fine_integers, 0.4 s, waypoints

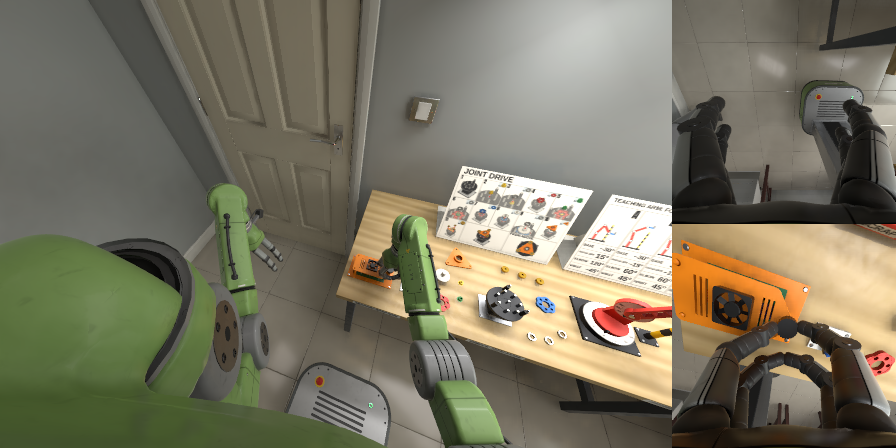R 501 -28 64, -1 1 -100, 36 -93 -1, 19, tips 18 -13 149, 18 22 149, -18 5 139, -18 -6 140. L 355 394 165, 0 0 -100, 0 -100 0, 126, tips 18 74 147, 18 -74 147, -18 -74 147, -18 74 147. Base. Camera 103 29 792, 58 22 -79, 35 -94 0
50122,-2765,6430,-30790,-5698,124,1886,1845,-1302,14919,1842,2184,14927,-1842,492,13935,-1842,-564,14001,35462,39415,16550,31403,-14,-13,12610,1843,7401,14657,1842,-7408,14653,-1842,-7408,14653,-1842,7409,14653,0,0,0

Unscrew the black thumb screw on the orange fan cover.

50567,-3472,6573,-29569,-10371,-5,383,1849,675,14116,1842,465,14409,-1842,-979,13071,-1842,920,13132,35475,39385,16544,31409,-10,-29,12610,1843,7401,14657,1842,-7408,14653,-1842,-7409,14653,-1842,7408,14653,-9,6,1
